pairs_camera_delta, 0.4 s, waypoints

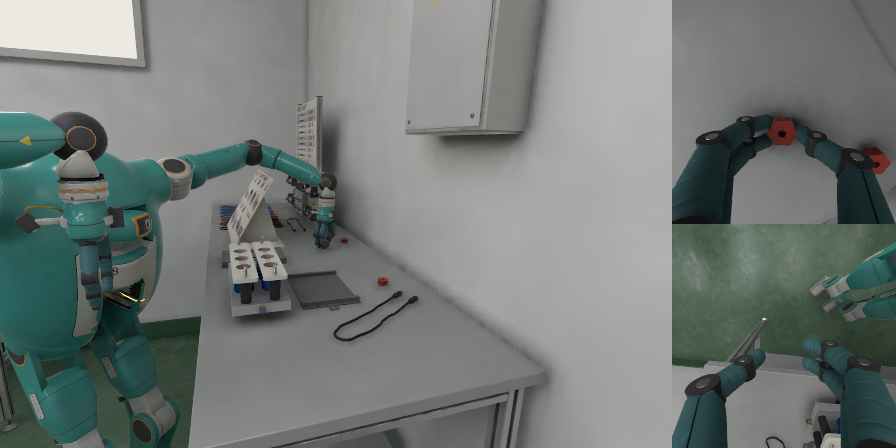R -375 106 556, -4 97 24, -48 -23 85, 40, tips 0 -29 146, 12 28 147, -12 28 147. L -43 75 1353, -5 98 20, 47 -16 87, 22, tips 0 20 144, 12 -20 146, -12 -19 146. Base. Camera 390, 2 -98 -22

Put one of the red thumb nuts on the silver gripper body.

R: position x=+4 y=+4 z=-6 grip=+1 thumb thumb_x=+0 thumb_y=+0 thumb_z=+0 index index_x=+0 index_y=+0 index_z=+0 middle middle_x=+0 middle_y=+0 middle_z=+0 | L: position x=-1 y=-6 z=-4 rotation rx=+0.1 ry=+0.3 rz=-0.1 grip=-15 thumb thumb_x=+0 thumb_y=-15 thumb_z=-6 index index_x=+0 index_y=+13 index_z=-4 middle middle_x=+0 middle_y=+11 middle_z=-4
